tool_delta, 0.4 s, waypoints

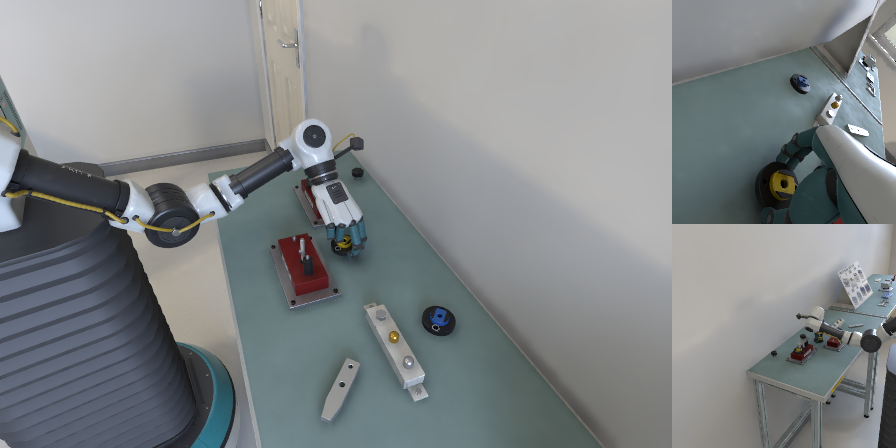R 19 525 607, -1 100 0, 56 0 -83, 50, tips 15 13 125, 24 77 126, 6 78 126, -10 42 57, -22 42 51. Base. Camera 548, 0 62 79, 100 0 0

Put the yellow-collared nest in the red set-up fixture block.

R500499474500500500485t502527495i499486498m500487497r500501499l501499500 B500500500
